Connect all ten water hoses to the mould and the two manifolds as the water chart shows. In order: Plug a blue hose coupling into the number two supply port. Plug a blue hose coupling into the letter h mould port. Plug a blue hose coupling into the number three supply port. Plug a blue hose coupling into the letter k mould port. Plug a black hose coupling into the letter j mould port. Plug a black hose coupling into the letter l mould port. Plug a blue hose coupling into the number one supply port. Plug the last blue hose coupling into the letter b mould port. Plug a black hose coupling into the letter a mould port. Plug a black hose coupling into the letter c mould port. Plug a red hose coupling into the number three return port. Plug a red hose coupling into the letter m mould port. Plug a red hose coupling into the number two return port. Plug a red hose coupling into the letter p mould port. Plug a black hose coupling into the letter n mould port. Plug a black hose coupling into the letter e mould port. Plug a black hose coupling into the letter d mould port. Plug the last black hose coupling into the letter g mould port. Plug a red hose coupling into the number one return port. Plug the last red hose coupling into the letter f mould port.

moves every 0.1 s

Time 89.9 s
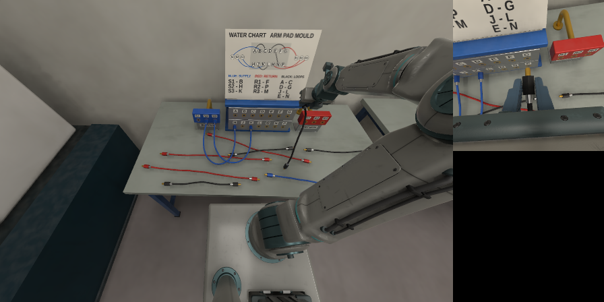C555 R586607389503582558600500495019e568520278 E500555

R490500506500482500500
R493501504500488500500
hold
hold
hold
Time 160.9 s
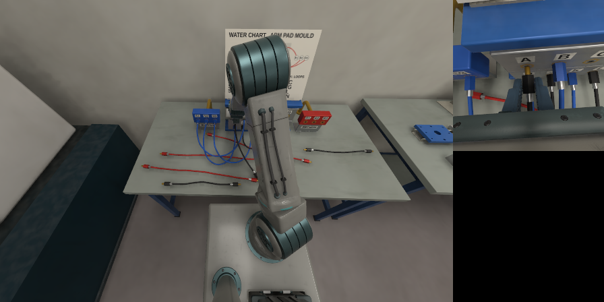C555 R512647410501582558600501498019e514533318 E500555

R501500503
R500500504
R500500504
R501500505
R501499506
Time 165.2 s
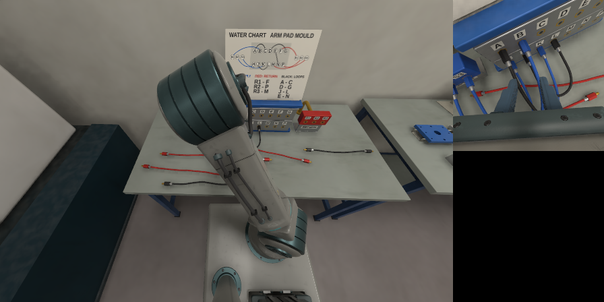C555 R518631392523585548590501456034e493530293 E500555

R508498486498519500500
R508499485497519501500
R507500485498519501500
R507501485498519501500
R505501484498519502500
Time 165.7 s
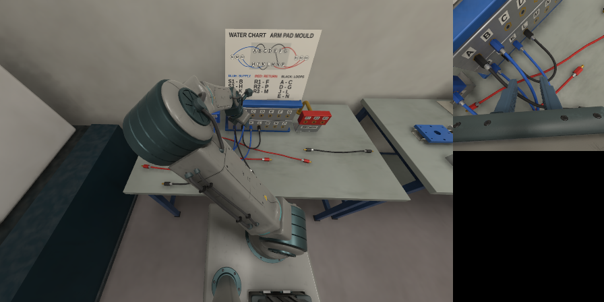C555 R521631384535587535570500428034e480537289 E500555

R505502484498519502500
R505503484499519502500e481516498
R505504484499519502500
R504505484498519502500
R504505484498519502500
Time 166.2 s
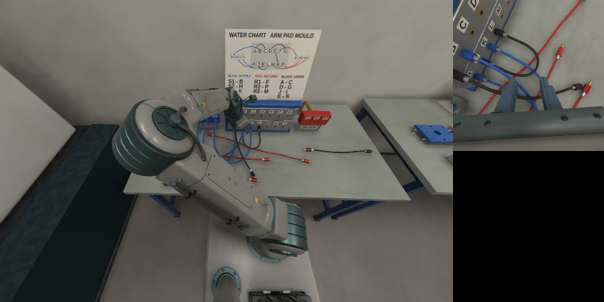C555 R524633375541589519541501409034e472544289 E500555

R504506485499519502500
R504506485499519503500
R505507486499519503500
R504508487499519503500
R503509486500519503500
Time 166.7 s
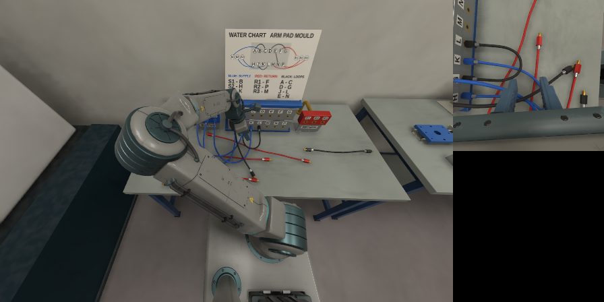C555 R525636369541591505511501401034e468550291 E500555

R503509485500519503500
R504509485500519503500
R504509486500519503500
R503510486500519503500
R503510485500519503500
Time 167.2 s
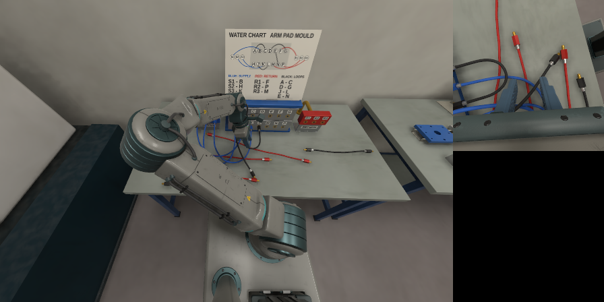C555 R527641360535593491473501404034e466553295 E500555

R504510485501519503500
R505511485502519503500
R505512485502518503500e498506507
R505514485502518504500
R505516485502519504500
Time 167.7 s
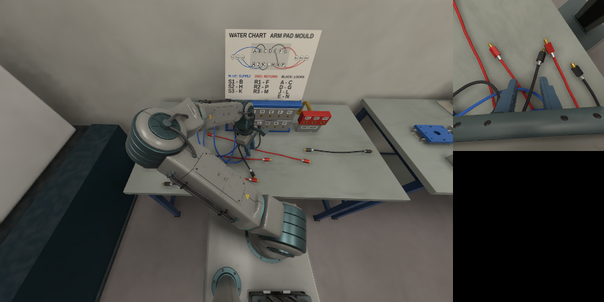C555 R530648353525596484442501418034e466556298 E500555

R505519485502519504500
R504522485503518503500
R505524486503518503500
R506525486504518503500
R506524487504517503500
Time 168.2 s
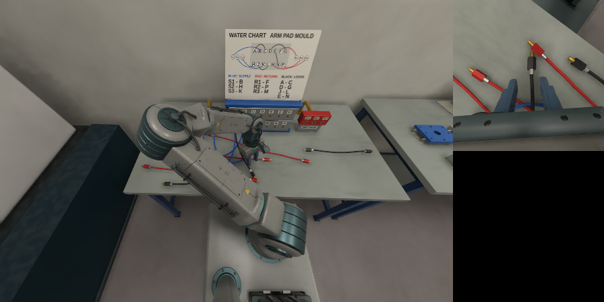C555 R533660345513598483419501442034e467559305 E500555

R505522488503514502500e502508512
R504517491503511502500
R503512494502508501500
R502505497
hold
